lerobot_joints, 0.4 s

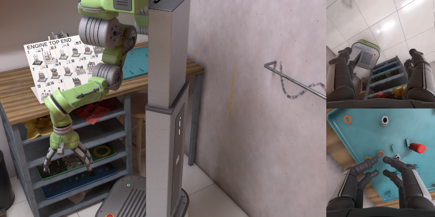R joints 84 34 21 39 38 -115 -75, 138 -755 848, 0 0 -100, 87 48 0, 10, tips 18 -13 146, 18 13 147, -18 13 146, -18 -13 146. L joints 87 -64 96 74 130 134 -115, 95 468 925, 0 0 -100, 93 37 0, 126, tips 18 74 147, 18 -74 147, -18 -74 147, -18 74 147. Torso joints 738. Base. Camera -506 1272 1782, 26 -80 -54, -95 -32 2
{"right_j1.pos": 84.1, "right_j2.pos": 34.1, "right_j3.pos": 20.5, "right_j4.pos": 39.0, "right_j5.pos": 38.1, "right_j6.pos": -114.9, "right_j7.pos": -75.0, "right_grip.pos": 8, "right_thumb_x.pos": 18.4, "right_thumb_y.pos": -12.9, "right_thumb_z.pos": 146.5, "right_index_x.pos": 18.4, "right_index_y.pos": 12.9, "right_index_z.pos": 146.7, "right_middle_x.pos": -18.4, "right_middle_y.pos": 12.9, "right_middle_z.pos": 146.4, "right_ring_x.pos": -18.4, "right_ring_y.pos": -12.7, "right_ring_z.pos": 146.5, "left_j1.pos": 87.0, "left_j2.pos": -64.0, "left_j3.pos": 96.2, "left_j4.pos": 73.5, "left_j5.pos": 130.3, "left_j6.pos": 134.3, "left_j7.pos": -115.0, "left_grip.pos": 100, "left_thumb_x.pos": 18.4, "left_thumb_y.pos": 74.0, "left_thumb_z.pos": 146.6, "left_index_x.pos": 18.4, "left_index_y.pos": -74.1, "left_index_z.pos": 146.5, "left_middle_x.pos": -18.4, "left_middle_y.pos": -74.1, "left_middle_z.pos": 146.5, "left_ring_x.pos": -18.4, "left_ring_y.pos": 74.1, "left_ring_z.pos": 146.5, "t1.pos": 737.7, "forward.pos": 0.0, "left.pos": 0.0, "turn_left.pos": 0.0}

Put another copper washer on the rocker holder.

{"right_j1.pos": 84.0, "right_j2.pos": 34.4, "right_j3.pos": 19.6, "right_j4.pos": 38.8, "right_j5.pos": 37.2, "right_j6.pos": -113.3, "right_j7.pos": -75.8, "right_grip.pos": 8, "right_thumb_x.pos": 18.4, "right_thumb_y.pos": -13.2, "right_thumb_z.pos": 146.7, "right_index_x.pos": 18.4, "right_index_y.pos": 13.5, "right_index_z.pos": 146.9, "right_middle_x.pos": -18.4, "right_middle_y.pos": 12.6, "right_middle_z.pos": 146.4, "right_ring_x.pos": -18.4, "right_ring_y.pos": -13.2, "right_ring_z.pos": 146.4, "left_j1.pos": 87.0, "left_j2.pos": -64.0, "left_j3.pos": 96.2, "left_j4.pos": 73.6, "left_j5.pos": 130.3, "left_j6.pos": 134.2, "left_j7.pos": -115.0, "left_grip.pos": 100, "left_thumb_x.pos": 18.4, "left_thumb_y.pos": 74.0, "left_thumb_z.pos": 146.6, "left_index_x.pos": 18.4, "left_index_y.pos": -74.1, "left_index_z.pos": 146.5, "left_middle_x.pos": -18.4, "left_middle_y.pos": -74.1, "left_middle_z.pos": 146.5, "left_ring_x.pos": -18.4, "left_ring_y.pos": 74.1, "left_ring_z.pos": 146.5, "t1.pos": 737.7, "forward.pos": 0.0, "left.pos": -0.2, "turn_left.pos": 0.0}
